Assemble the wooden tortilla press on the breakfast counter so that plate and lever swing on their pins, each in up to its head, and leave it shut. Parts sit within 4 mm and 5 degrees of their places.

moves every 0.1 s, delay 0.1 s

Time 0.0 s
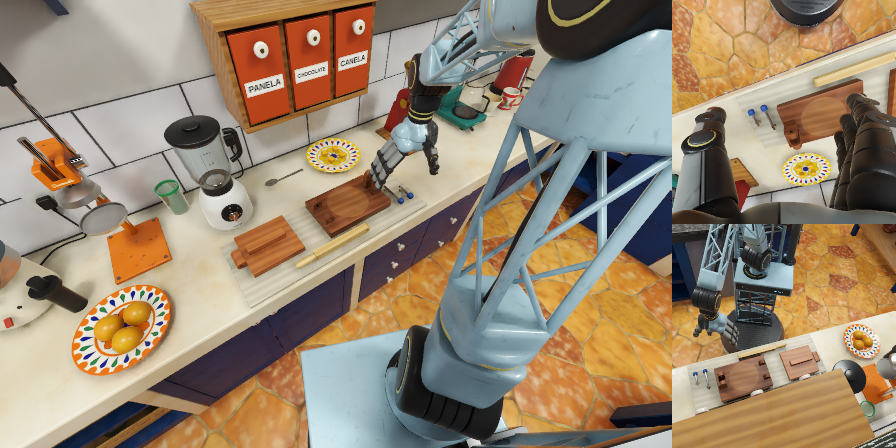C552 R556636404500600500402500482152t500408676i530590678m500590678r470590678e555508304

hold
R495500496t500503500i500497500m500497500r500497500
R488501490500501500500t500507500i500493500m500493500r500493500
R480505484500507500500t500510500i500490500m500490500r500490500
R475511480500514500500t500511499i500490499m500490499r500490499
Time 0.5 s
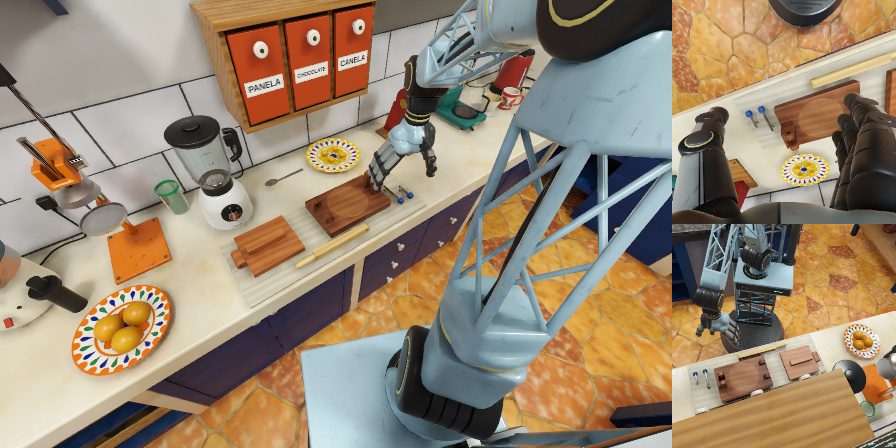C552 R551636400500600500401500486145t500414677i530583679m500583679r470583679e553507302

R471518478500520500500t500509499i500490499m500490499r500490499
R467522475500526500500t500508500i500490500m500490500r500490500
R465525472500529500500t500507500i500489500m500489500r500489500
R464526471500530501500t500506500i500494500m500494500r500494500
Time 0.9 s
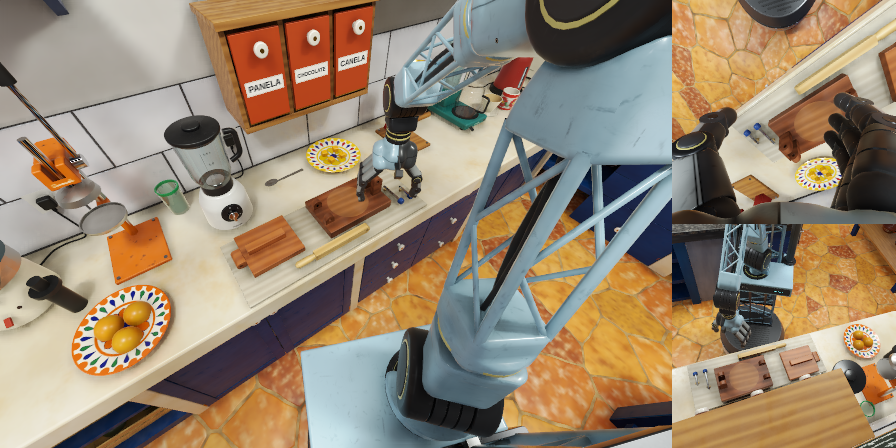C552 R538645390501600500402501521123t500424676i530570678m500570678r470570678e549506299

R464526471500531501500t500507500i500495500m500495500r500495500
R464526471500531501500i500499500m500499500r500499500
R464527472500530501500t500502501i500495501m500495501r500495501
R466529473500529501500t500498499i500498500m500498500r500498500
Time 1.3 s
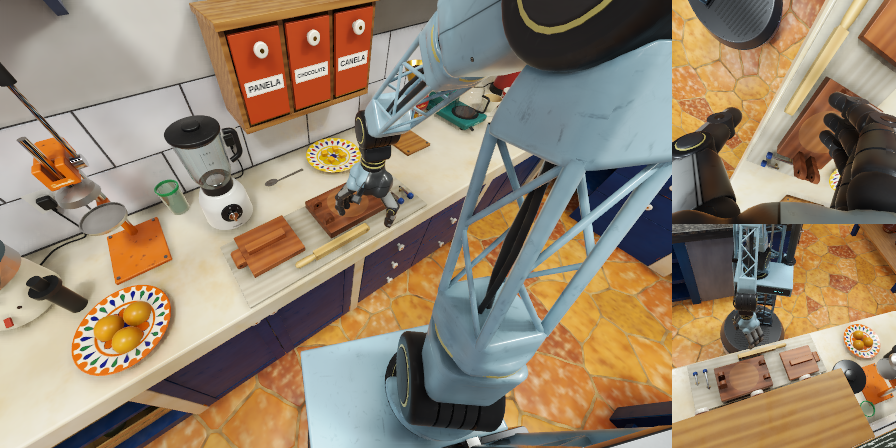C552 R525655380500600500417500556113t500430676i530566678m500566678r470566678e546506299

R471532477500525501500t500501499
R477535481500520501500
R484535487500514501500t500512501i500495500m500495500r500495500
R490533492500508500500t500502500i500501500m500501500r500501500
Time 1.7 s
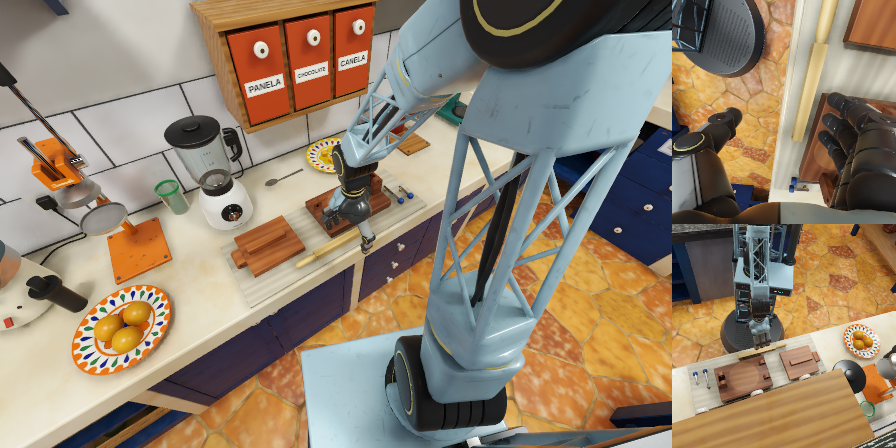C552 R514668371500600500441500581110t500431676i530564678m500564678r470564678e541507305

R495529496500504500500t500501500i500501500m500501500r500501500
R498523499
R499515499
R500507499
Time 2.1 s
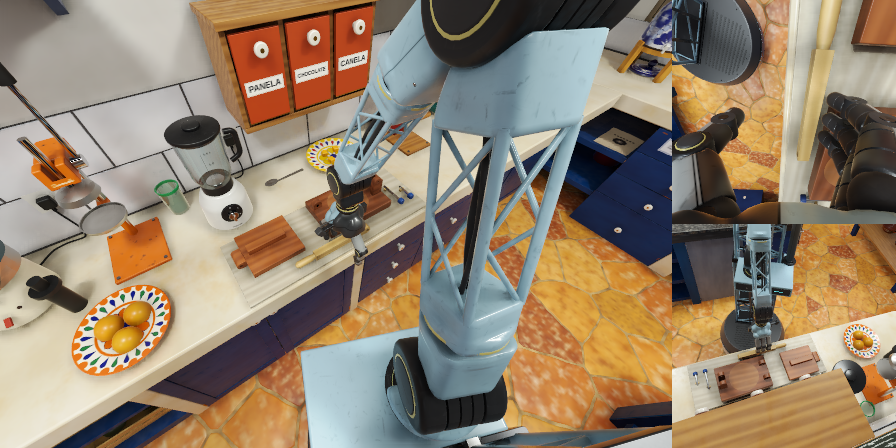C552 R512680370500600500445500584107t500433676i530564678m500564678r470564678e538511315

hold
hold
R501506503t500502500i500498500m500498500r500498500
R501513506500501501500t500506500i500495500m500495500r500495500
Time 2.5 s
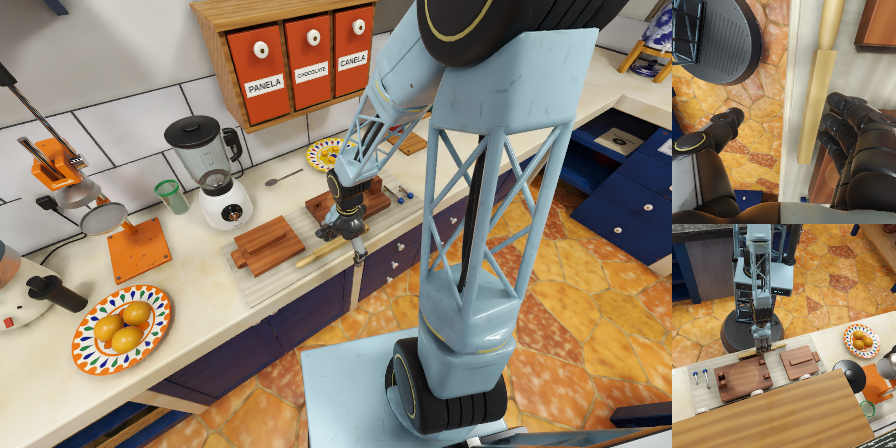C552 R511681370500600500445500584108t500433676i530564678m500564678r470564678e537512317

R501513506t500509500i500491500m500491500r500491500
R500507503t500511500i500489500m500489500r500489500
R500501500t500509500i500488500m500488500r500488500
R501501498i500495500m500495500r500495500
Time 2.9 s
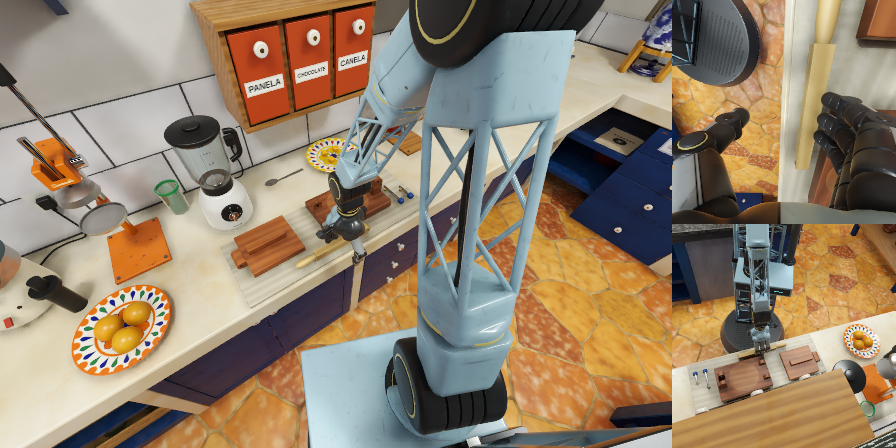C552 R512685372499600500446499584087t500443676i530553678m500554678r470554678e537514322

R502501498t500505500i500495500m500495500r500495500
R502500497t500495500i500499500m500499500r500499500
Rt500503500i500493500m500493500r500493500
R501499499t500512499i500489499m500489499r500489499
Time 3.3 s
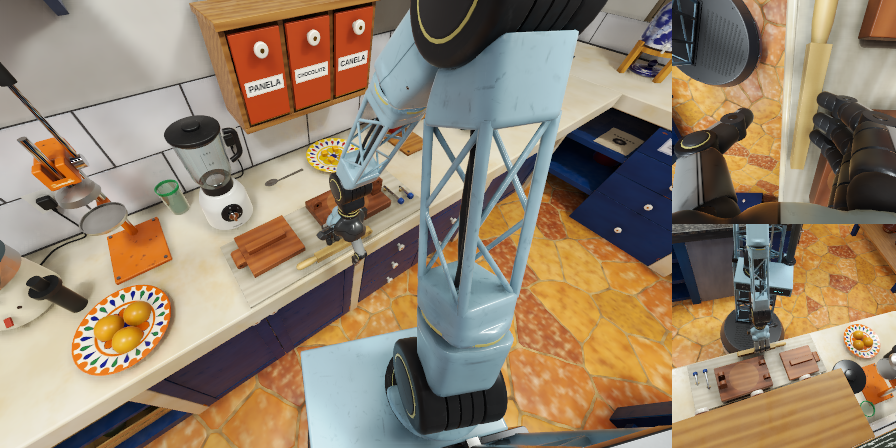C552 R512685371499600500446499584083t500444676i530551678m500551678r470551678e537514321

R500493500t500524497i500485498m500485498r500485498
R499487501t500523497i500488499m500488499
R499488502t500495501i500506501m500506501r500507501
hold
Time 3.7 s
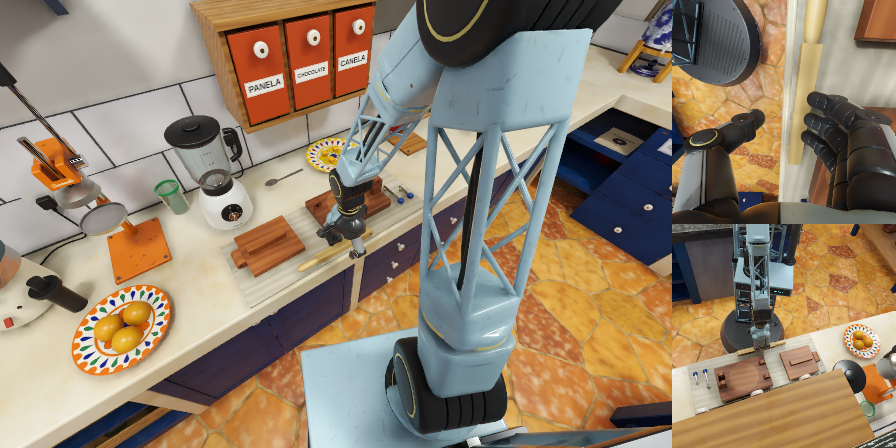C552 R512681371499600500446499584049t500465674i530537677m500537677r470537676e538513319

hold
Rt500493500
Rm500502500r500501500
R498500500t500502500i500498500m500498500r500498500
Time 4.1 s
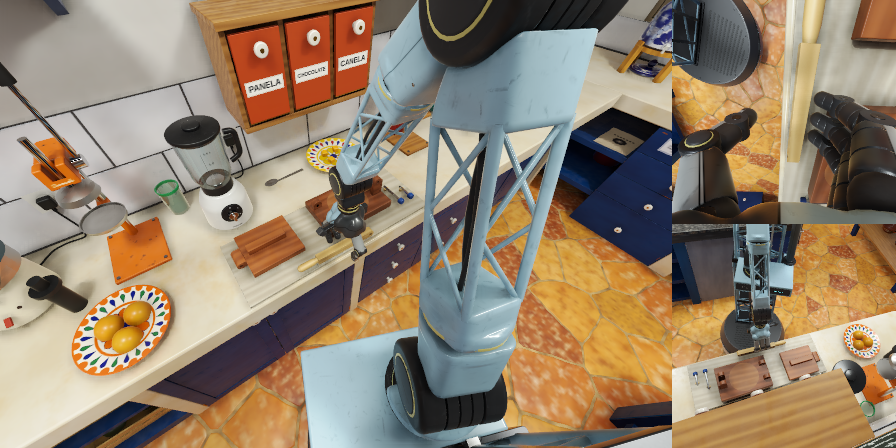C552 R512681371499600500446500584073t500450676i530547678m500547678r470548678e538512318

R490498501t500506500i500494500m500494500r500494500
R479496502t500510500i500491500m500491500r500491500
R468494504t500505500i500495500m500495500r500495500
R460493505t500505500i500495500m500495500r500495500
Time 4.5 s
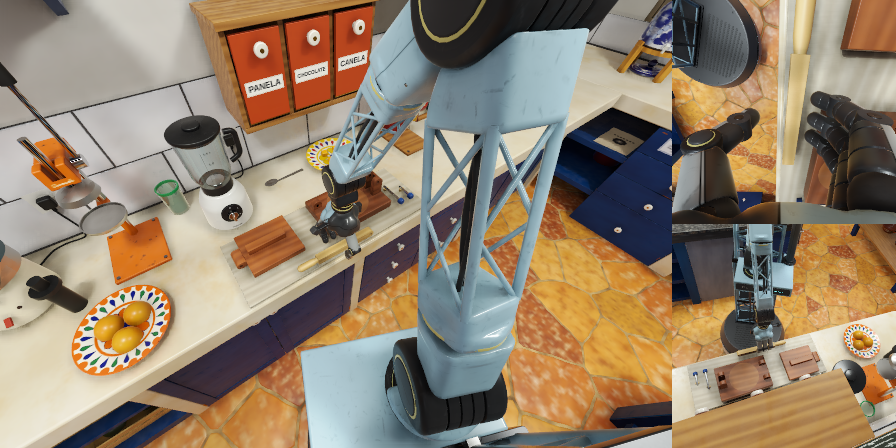C552 R506680372499600500446500584062t500456676i530541678m500541678r470542678e536513318

R453491506i500499500m500499500r500499500
R447490506t500510498i500495499m500495499r500495499
R444489506t500503500i500497500m500497500r500497500
R444489506500499500500t500507499i500496500m500496500r500496500
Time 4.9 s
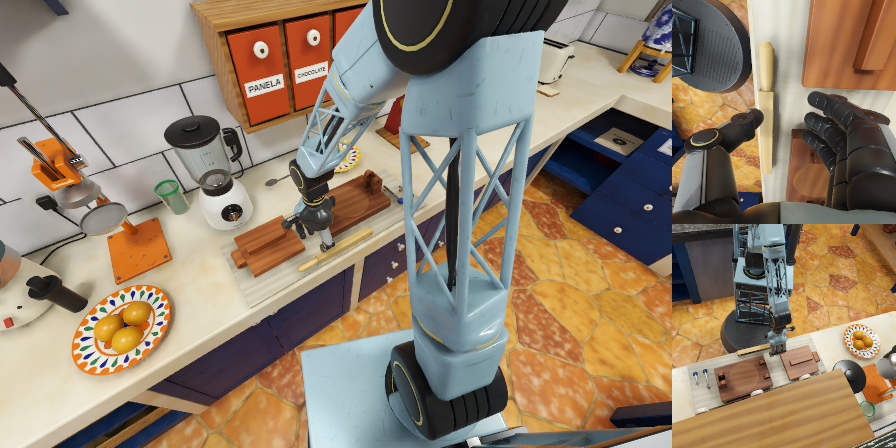C552 R486676375500600500446500584053t500462676i530538678m500538678r470538678e529514319

R445489507t500498500i500499500m500499500r500499500
R445489507t500498500
R447490507m500501500
R451491506
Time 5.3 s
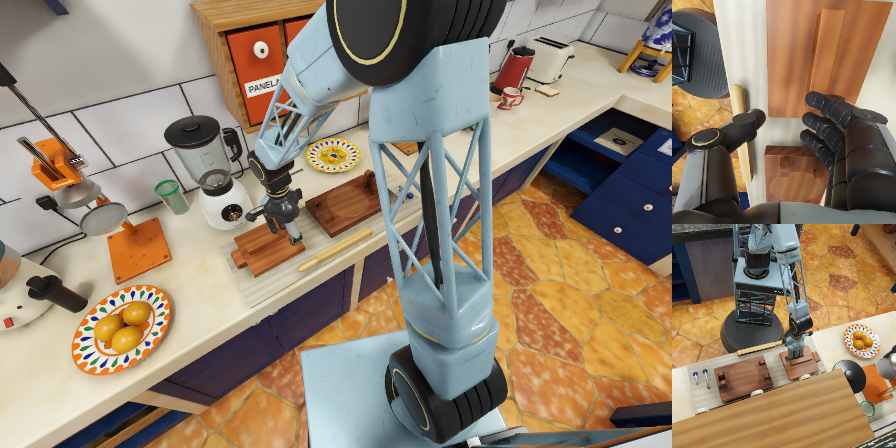C552 R463671378500600500445500584050t500462675i530536678m500536678r470536678e519517321

R458496505
R466501504
R478510503
R490515501
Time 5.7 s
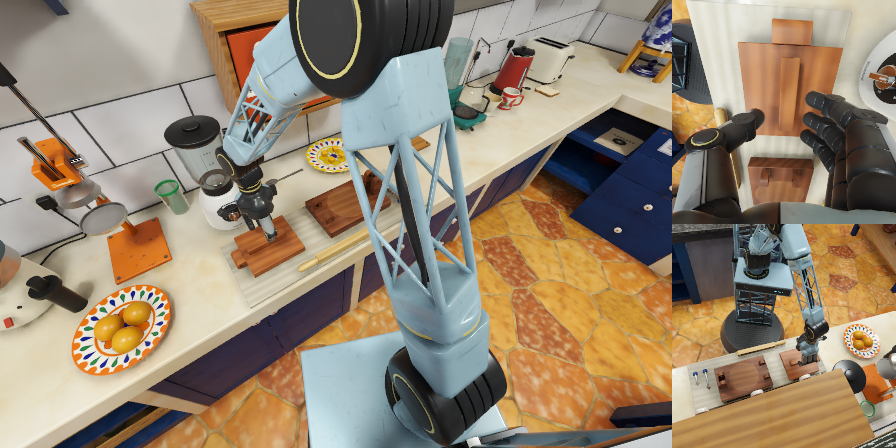C552 R447671380500600500445500584052t500461675i530536678m500536678r470536678e511521325

R498512500
R500504500
hold
hold
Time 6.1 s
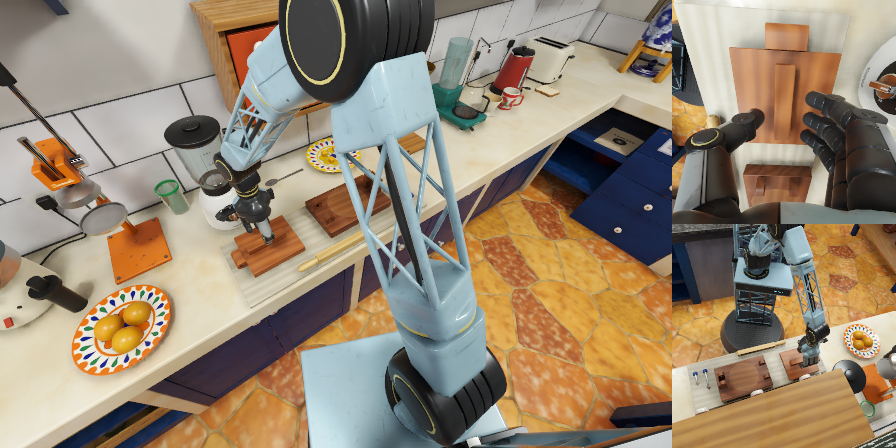C552 R445674380500600500445500584052t500461675i530536678m500536678r470536678e508524327

R501508500t500501500i500499500m500499500r500499500
R502515500t500505500i500495500m500495500r500495500e498506510
R501520499t500508500i500492500m500492500r500492500
R500520500t500511500i500489500m500489500r500489500
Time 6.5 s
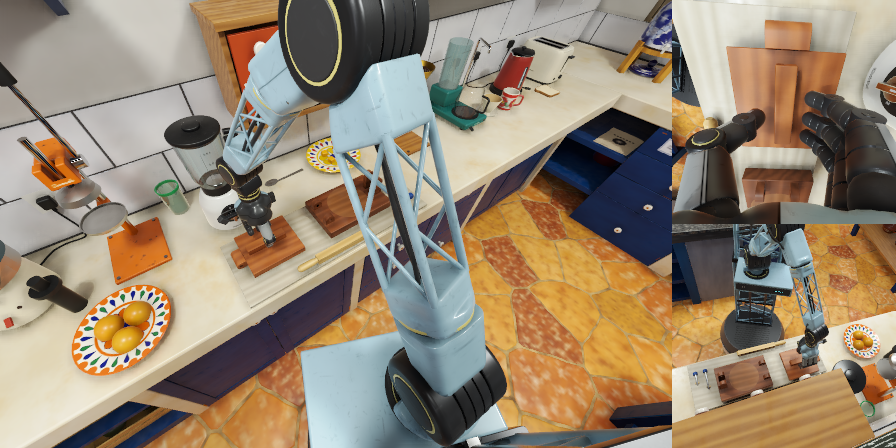C552 R446679380500600500445500584047t500463675i530534678m500534678r470534678e507525329

R500516499t500511500i500489500m500488500r500489500
R500511500t500511500i500489500m500489500r500489500
R501505501t500502500i500499500m500499500r500499500
Rt500507497i500497498m500497498r500497498
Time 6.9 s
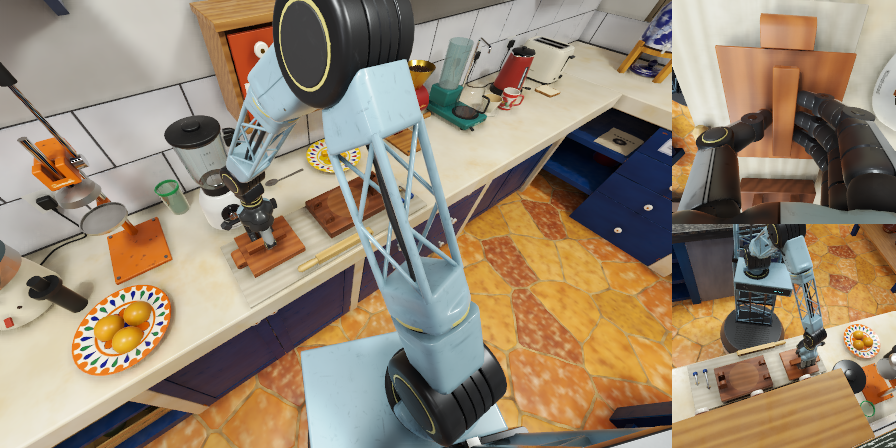C552 R446684380500600500445500584027t500473676i530523678m500523679r470523678e505528333

R501501499t500516493i500493497m500493497r500493497
Rt500521491i500489496m500489496r500490496
hold
Rt500521492i500488496m500488496r500488496
Rt500520492
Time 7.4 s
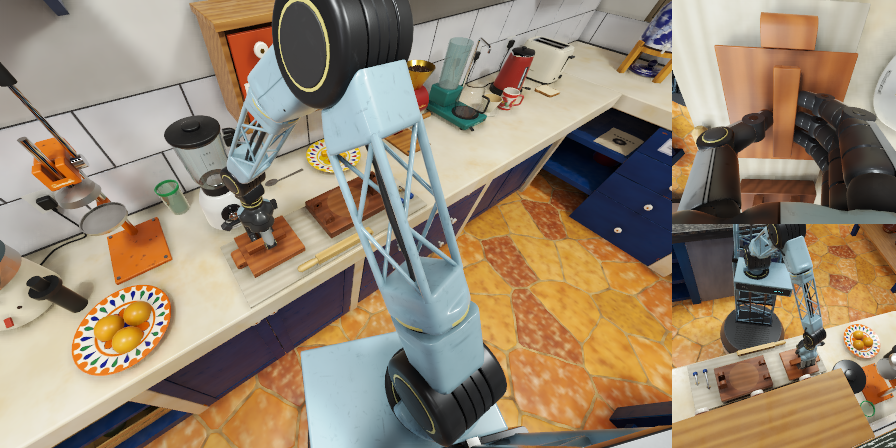C552 R446685380500600500445500584024t500476674i530523677m500523677r470523677e505528333

Rr500488497
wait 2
R501489500
R502478501
R507467505
R515462509499500500500
R526465517
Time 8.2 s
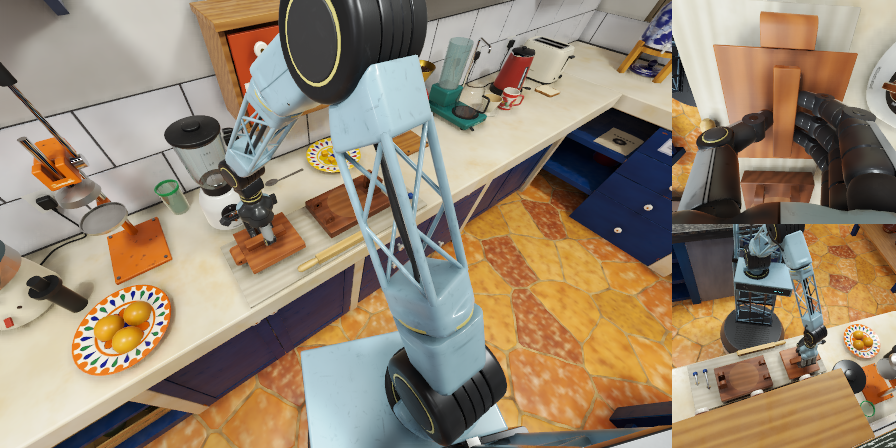C552 R447678381500600500445500584024t500476675i530523677m500523677r470523678e508525330

R536471524498500499500
R543478528
R545482530498500499500
R547485529
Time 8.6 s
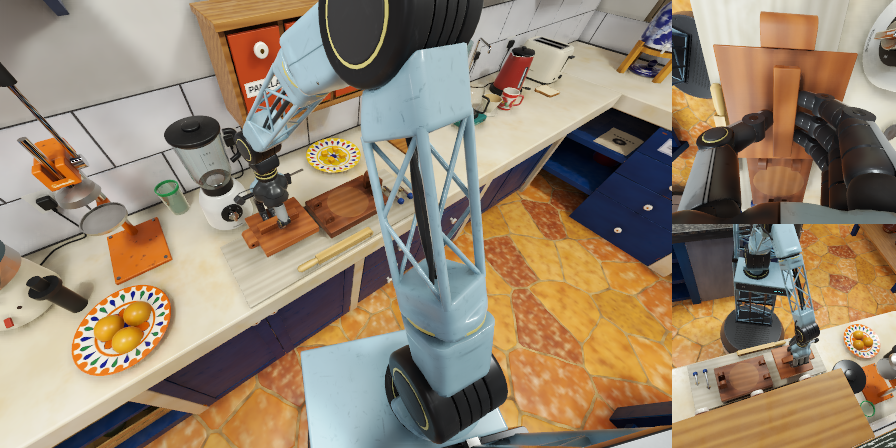C552 R463665391500600498445502584024t500476675i530523677m500523677r470523678e521519327

R547487529498500498500
R547490530
R547493530499500498500
R548496530499500498500
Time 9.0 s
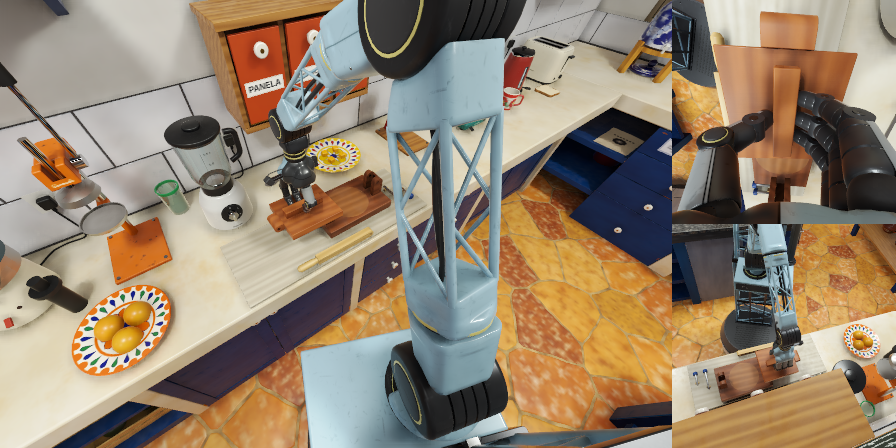C552 R480662401502600496445504583024t500476675i530523677m500523677r470523678e528519329

R547498529498500498500
R544500529
R541501526499500499500
R536500523499500499500
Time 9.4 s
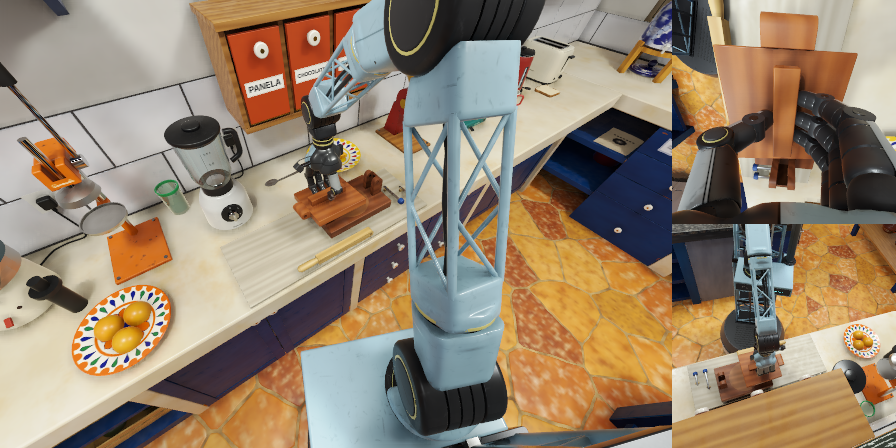C552 R499661413503600493445507583024t500476675i530523677m500523677r470523678e534521334

R531501519
R523505515
R516508510500500499500
R508506504
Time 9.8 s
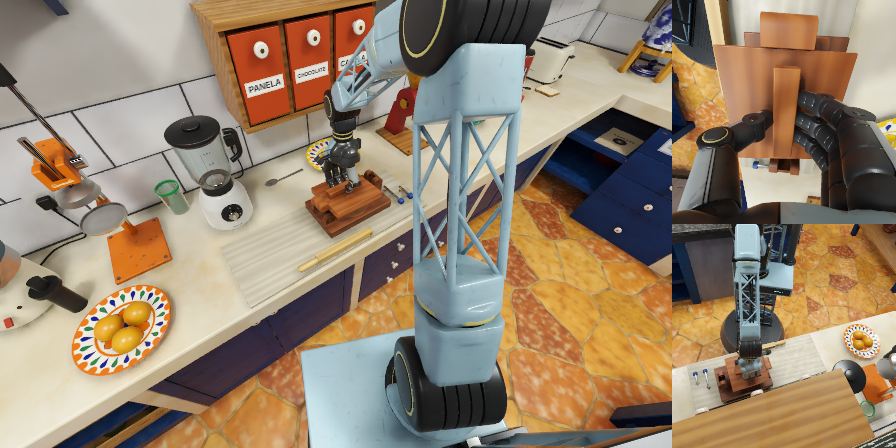C552 R512663421504600492445509583024t500476675i530523677m500523677r470523678e539524339

hold
hold
R499497500
hold
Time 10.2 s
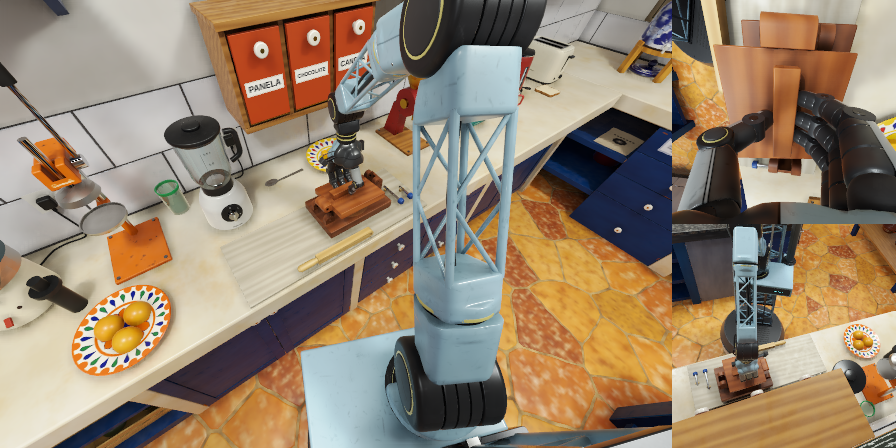C552 R514665422505600492445509583024t500476675i530523677m500523677r470523678e539525341

R498501503501500499500
R497503505
R496506507
R497507506501500500500
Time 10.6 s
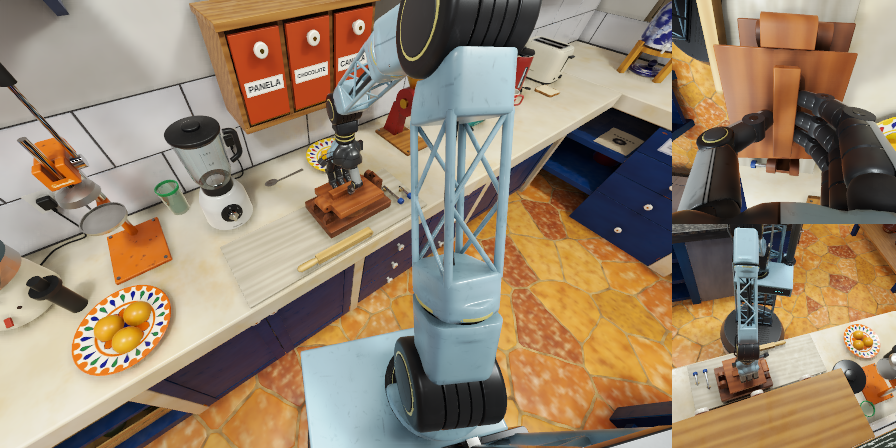C552 R514666423505600493445509583024t500476675i530523677m500523677r470523678e538526342

R500506502502500501500
R502503498504500502500
R503503496505501503500i500489497r500487495
R503504496505501503500
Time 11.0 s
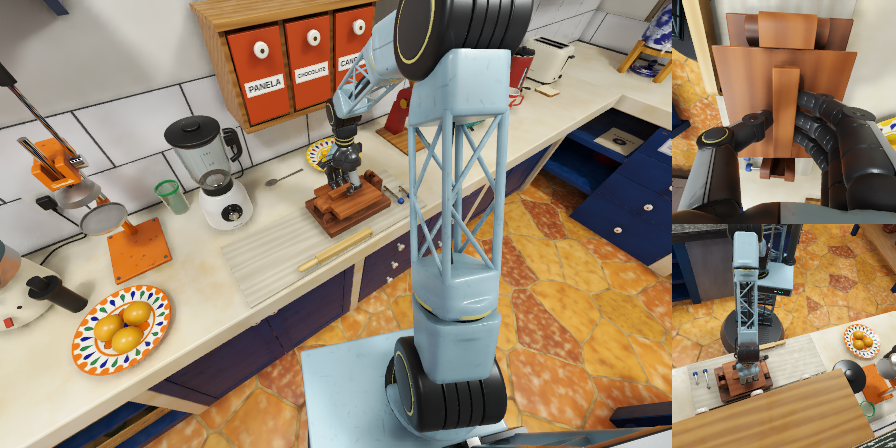C552 R513670424504600496445505583024t500476675i530523677m500523677r470523678e539526342

R502508497504500503500
R501510498503500502500
R501510498502500501500
R500507500
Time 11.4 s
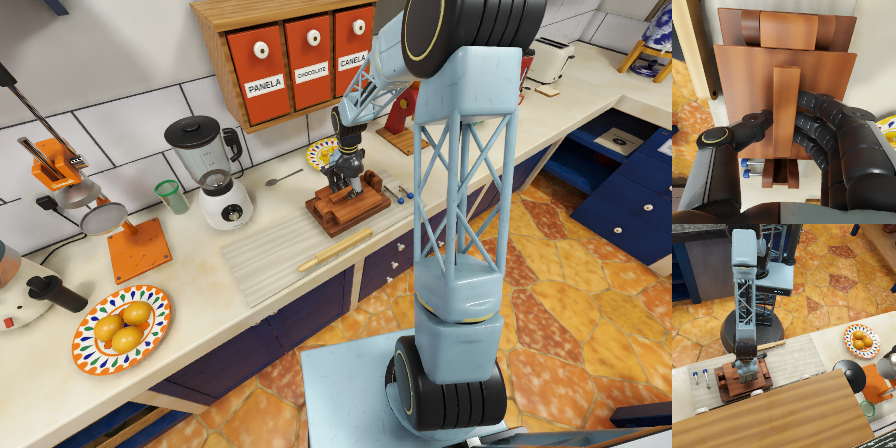C552 R514674424500600501445499584024t500476675i530523678m500523677r470523678e540526342

R500503500
hold
R500499499
R500499499500500500500
R500501499t500515495i500491498m500491498r500491497
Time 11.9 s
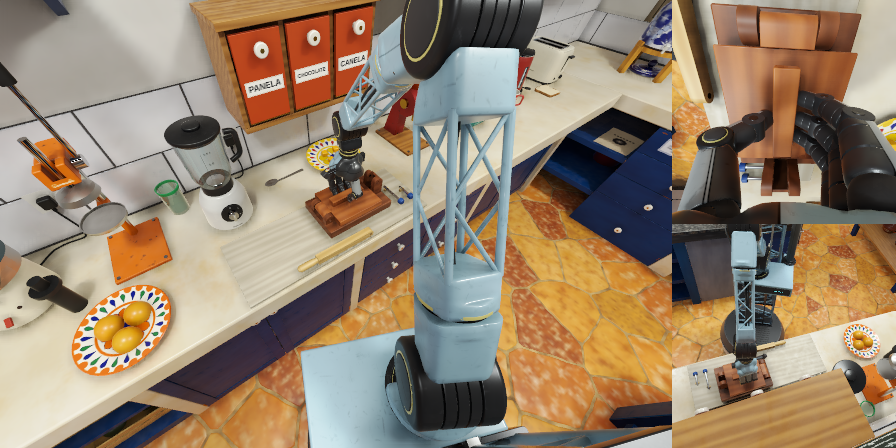C552 R514676424500600502445498584024t500476675i530523678m500523677r470523678e540527343

Rt500505498i500497499m500497499r500497499
R500502499t500499500i500501500m500501500r500501500
hold
R500501499t500499500i500501500m500501500r500501500
R500499500t500499500m500501500
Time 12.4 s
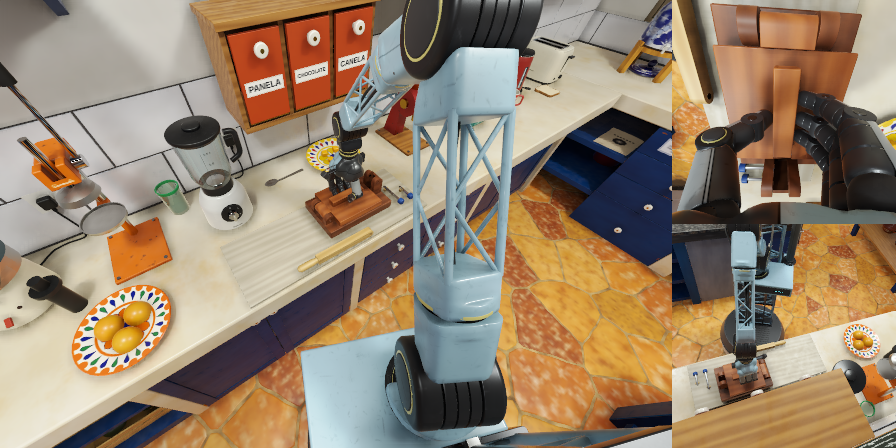C552 R514676424500600502445498584028t500474675i530525678m500525678r470525678e540527343

R500495500t500497500i500503500m500503500r500503500
R500487499t500492500i500508500m500507500r500508500
R500479495t500491501i500508500m500507500r500508500
R499476484501500501500t500494501
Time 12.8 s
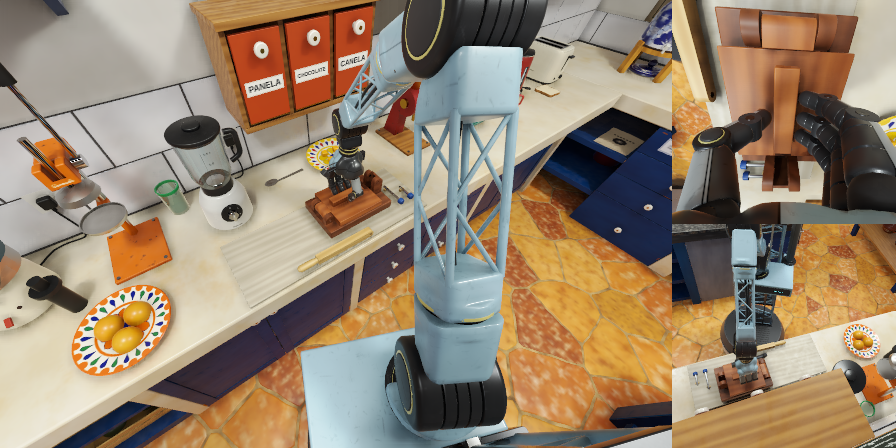C552 R514673423500600502445498584036t500469675i530529678m500529678r470529678e540526342

R498480471m500503500
R497491458501501501500
R496502449502501502500t500499500
R496508444502501502500
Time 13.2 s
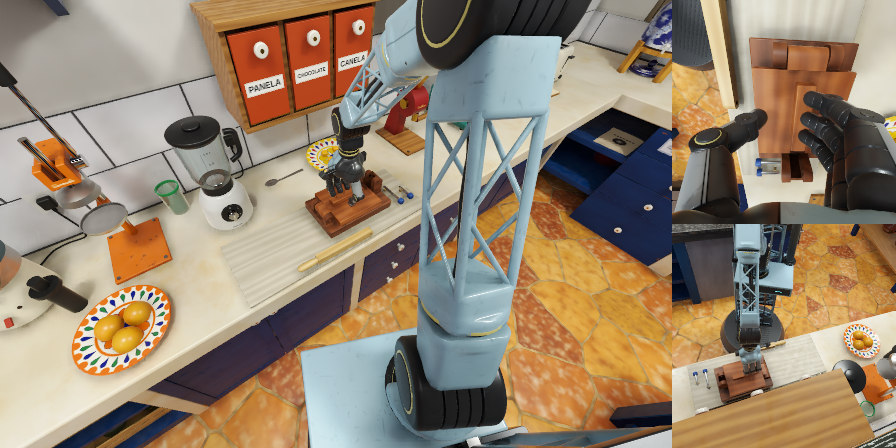C552 R513667410499600504446496584045t500465676i530533678m500533678r470533678e541518330

R496508444502501502500
R496508447502500502500
R496511452501500502500
R497517462501500502500
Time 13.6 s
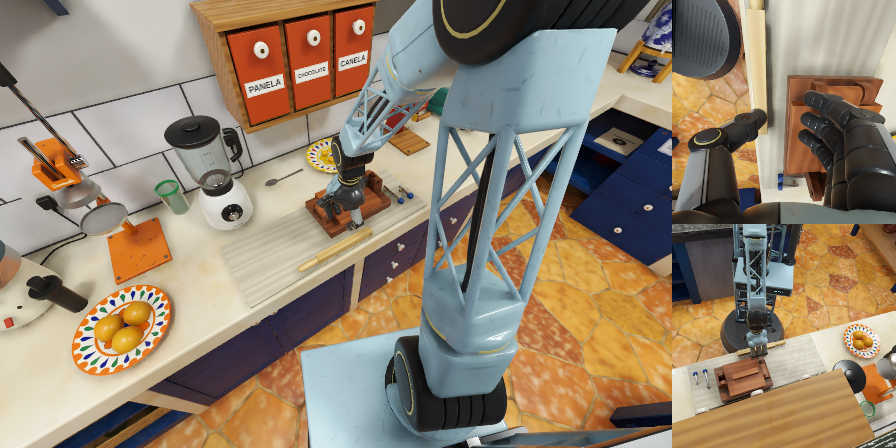C552 R511670388496600508447491584045t500465676i530533678m500533678r470533678e540512317

R498523474
R499524486
R500521494
R500513499
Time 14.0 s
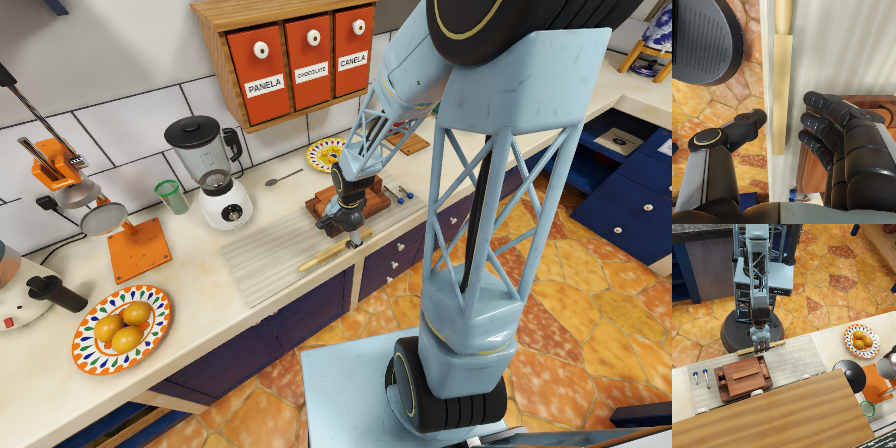C552 R510680378494599509447489584046t500465676i530533678m500533678r470533678e538512318

hold
R500500500
hold
R500501500t500501500i500498500m500499500r500499500
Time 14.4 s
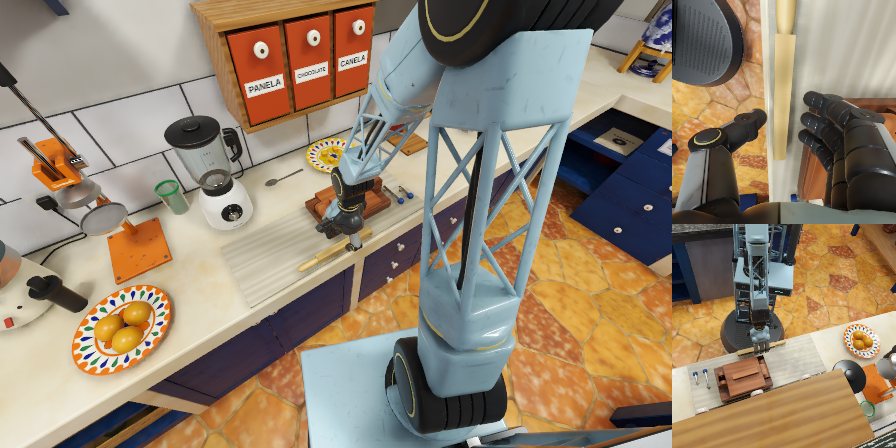C552 R510682378494599509447489584046t500465676i530533678m500533678r470533678e538513319

R501508500500501500500t500505500i500495500m500495500r500495500
R501516500t500508500i500492500m500492500r500492500
R501519500t500511500i500490500m500489500r500489500
R501516499t500512500i500489500m500489500r500488500
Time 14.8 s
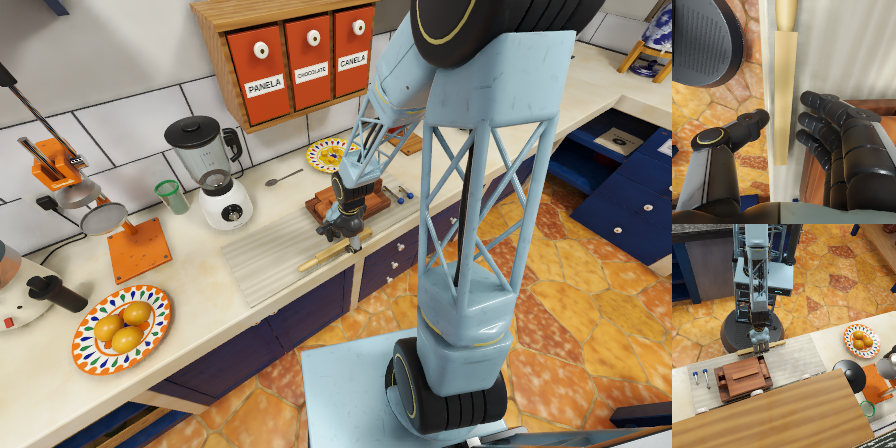C552 R510687378494599509448490585032t500471676i530526678m500526678r470527678e537515324

R501511499t500502500i500499500m500500501r500499500
R501508499t500506498i500497499m500497499r500497499
Rt500513495i500493498m500494498r500494498
Rt500522491i500488496m500488496r500488496
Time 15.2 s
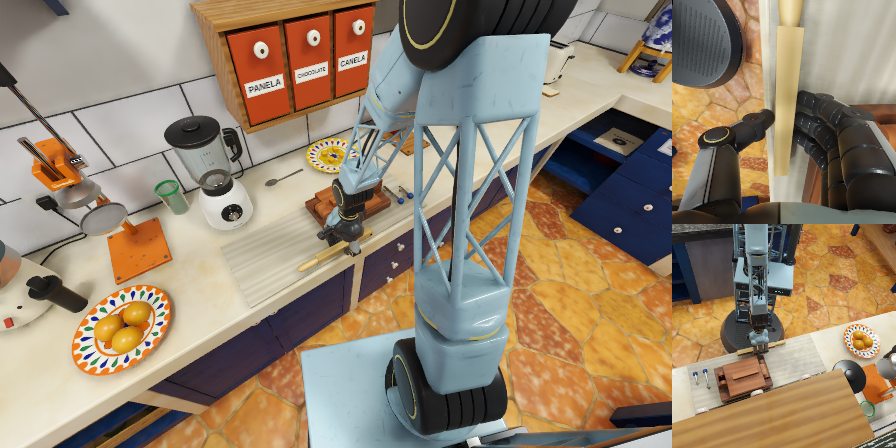C552 R510691378494599509448490585023t500476675i530522678m500523678r470522678e535517327

Rm500489496
Rt500521491i500488496m500488496r500488496
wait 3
R500490501
R500480502
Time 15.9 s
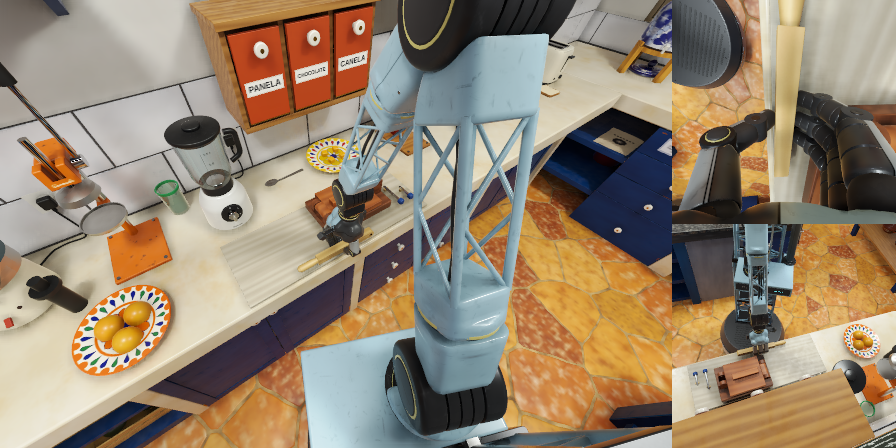C552 R510691378494599509448490585019t500478675i530521677m500521677r470521677e535517327

R501470505
R502467511499500499500
R503466523497500498500
R504469534495500497500
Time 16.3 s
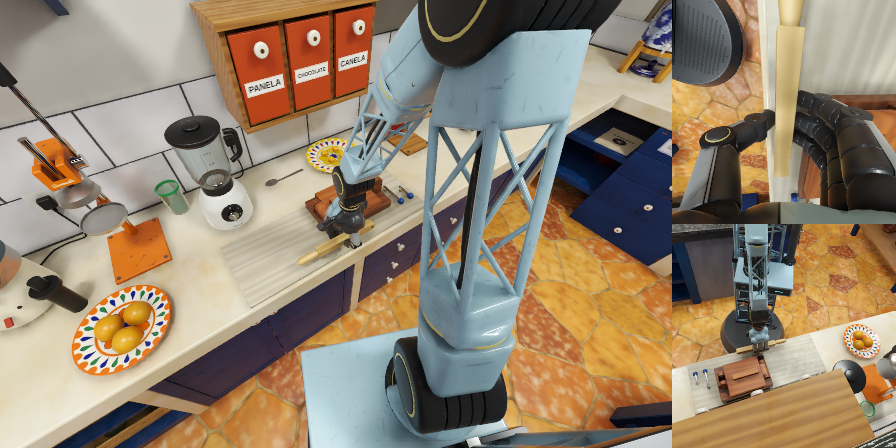C552 R511680380495599509448490585019t500478675i530521677m500521677r470521677e538513319

R505473544494499496500
R506477548494499496500
R506479548494499496500
R506479547494500496500e503515528
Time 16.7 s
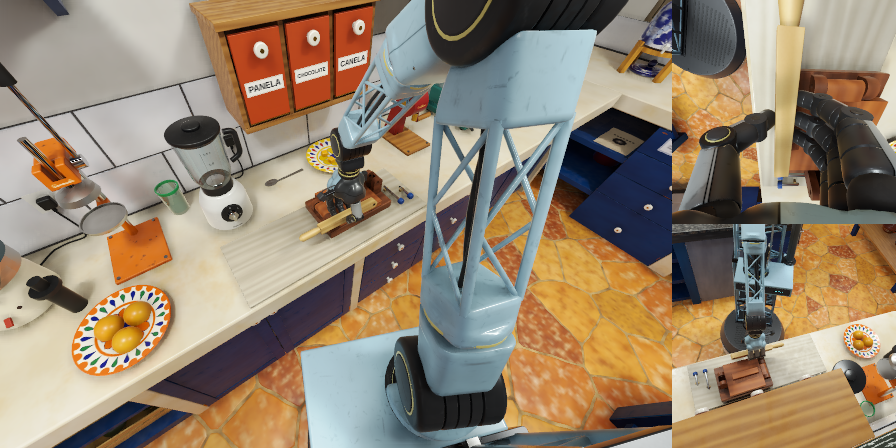C552 R513668396500600501446499584019t500478675i530521677m500521677r470521677e540514322

R505481545494500496500
R505483541495500497500
R504485535496499497500
R503487530497499497500
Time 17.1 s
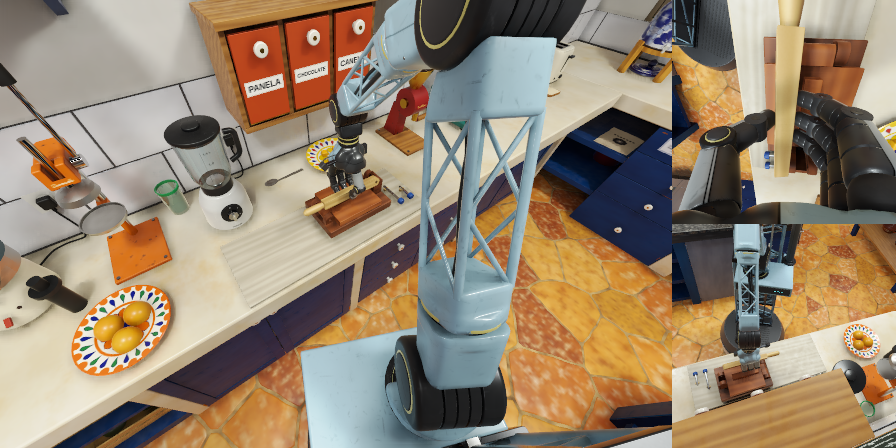C552 R516659416505600492446510584019t500478675i530521677m500521677r470521677e541521335

R502496521498500498500
R502505513499500499500
R501506505
R500502502
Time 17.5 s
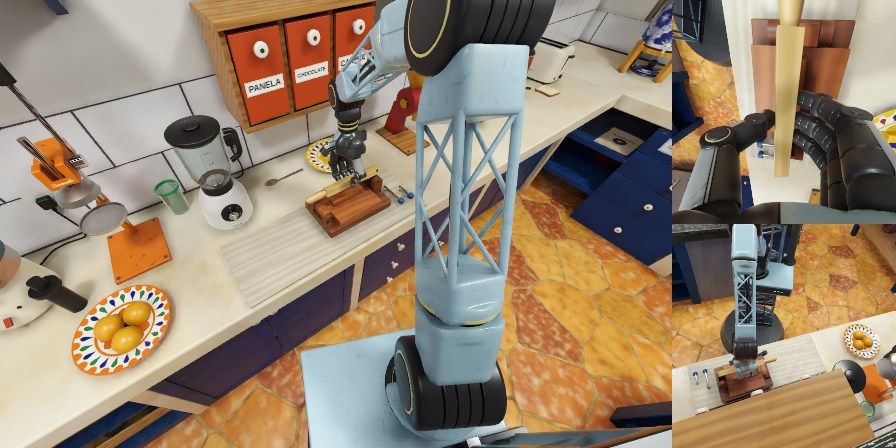C552 R517659424508599488446514583019t500478675i530521677m500521677r470521677e540525341

hold
hold
R498503503499500500500
R496507506498499501500
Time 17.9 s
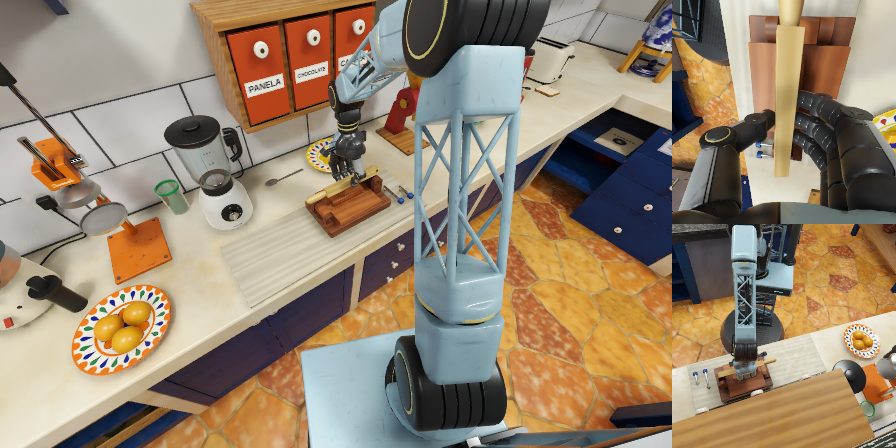C552 R517659424508599489446514583019t500478675i530521677m500521677r470521677e540525341

R495510507498499501500
R497509505
R500506501504500503500
R502505497508500506500
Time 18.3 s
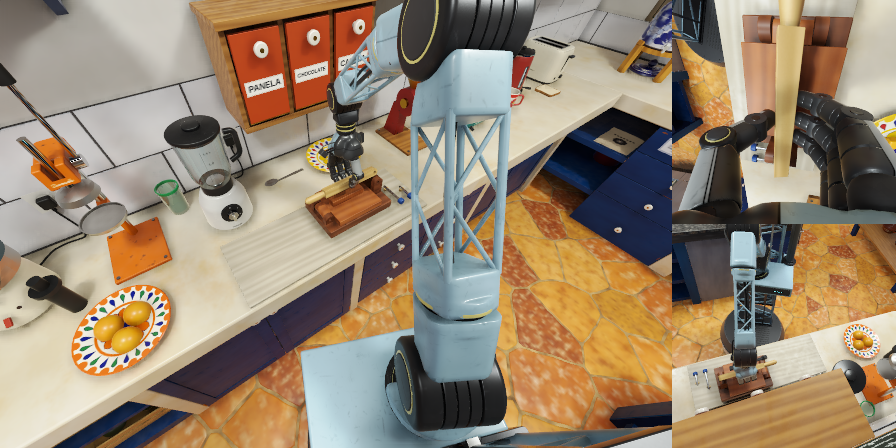C552 R515662426507599486445515582019t500478675i530521678m500521677r470520677e539528345

R504504495510500507500
R503506496510500507500
R502509497510500507500
R502511497508500506500
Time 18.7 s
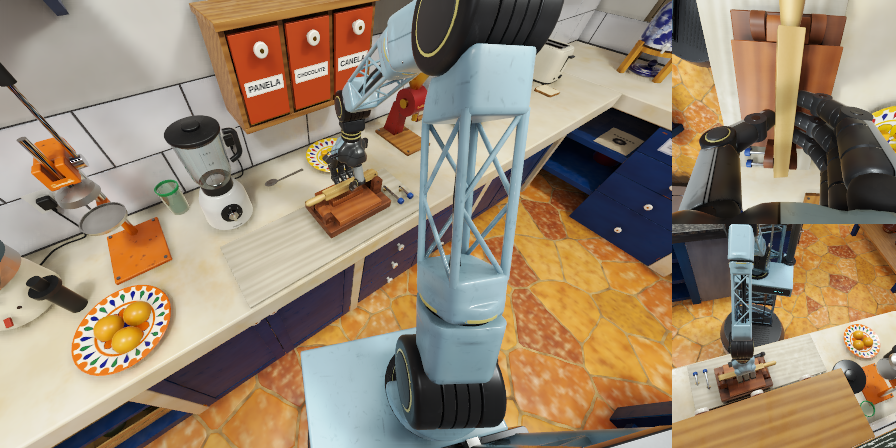C552 R516665425498600501445498583019t500478675i530521678m500521677r470520677e544523338

R502510498505500504500
R501508499
R500504500
hold
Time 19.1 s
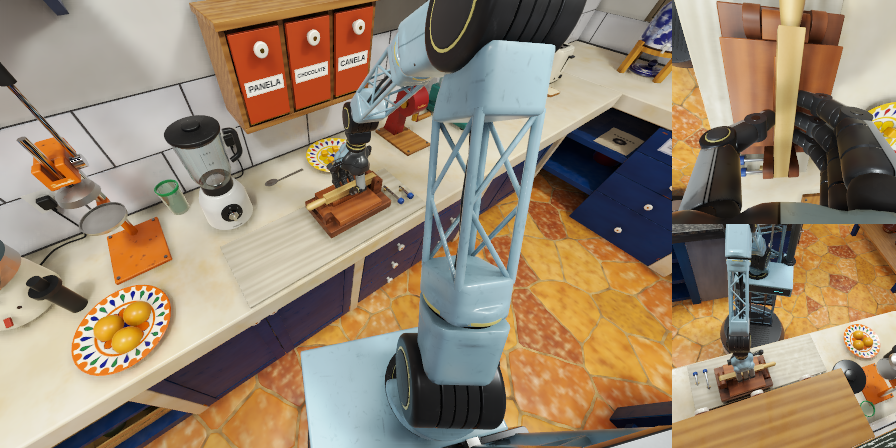C552 R516669425493600507445491583019t500478675i530521678m500521677r470520677e546523338

hold
R500501500t500510496i500493498m500494498r500494498
Rt500501500i500499500m500499500r500499500
Rt500499500i500501500m500501500r500501500
hold
R500500499t500500499i500501500m500501500r500501500
R500496499t500499500i500501500m500501500r500501500
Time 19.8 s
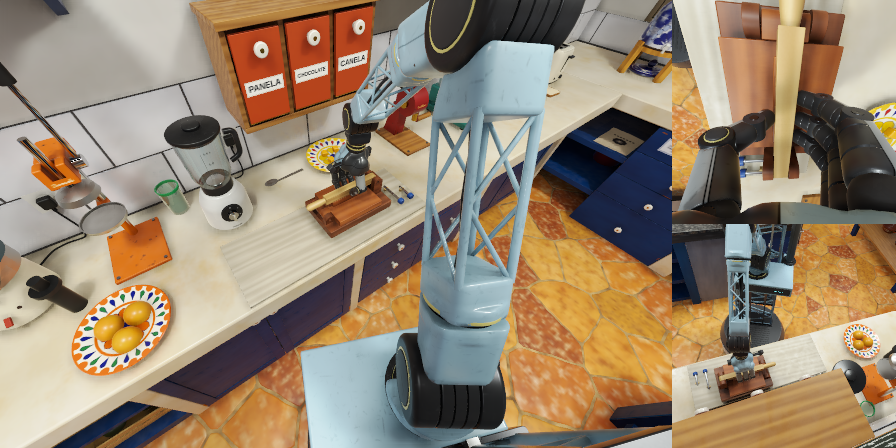C552 R516670425493600507445491583023t500476675i530523678m500522678r470522678e546523338

R501487500t500495500i500506500m500505500r500505500
R505478501500497499500t500489501i500510500m500509500r500510500
R515474504500489499500t500488501i500510500m500511500r500511500
R527476506499480499500i500507500
